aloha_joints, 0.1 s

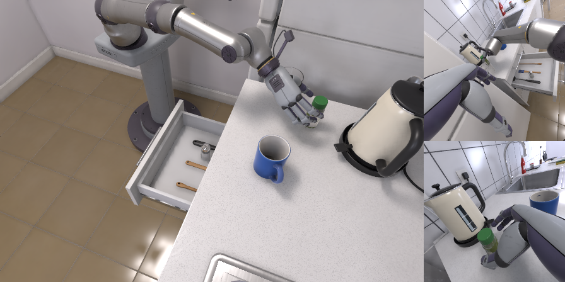R joints 8 62 28 150 -25 -101, 871 -301 371, 70 41 -58, 50 -86 0, 73, tips 16 6 137, 27 96 138, 5 96 138, -16 97 134. L joints -51 26 88 -31 49 32, 455 -92 508, 0 0 -100, -86 52 0, 106, tips 17 12 136, 28 -115 137, 5 -116 138, -18 -116 134. Camera 881 -903 917, -28 51 -81, 86 51 3
[-0.895, 0.453, 1.540, -0.546, 0.853, 0.557, 1.00, 0.017, 0.012, 0.136, 0.028, -0.115, 0.137, 0.005, -0.116, 0.138, -0.018, -0.116, 0.134, 0.139, 1.088, 0.481, 2.616, -0.442, -1.771, 0.70, 0.016, 0.006, 0.137, 0.027, 0.096, 0.138, 0.005, 0.096, 0.138, -0.016, 0.097, 0.134]

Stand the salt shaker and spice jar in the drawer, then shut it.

[-0.895, 0.453, 1.539, -0.544, 0.853, 0.556, 1.00, 0.017, 0.012, 0.136, 0.028, -0.115, 0.137, 0.006, -0.116, 0.138, -0.018, -0.116, 0.134, 0.139, 1.191, 0.322, 2.664, -0.487, -1.824, 0.70, 0.016, 0.006, 0.137, 0.026, 0.096, 0.138, 0.005, 0.097, 0.138, -0.016, 0.097, 0.134]
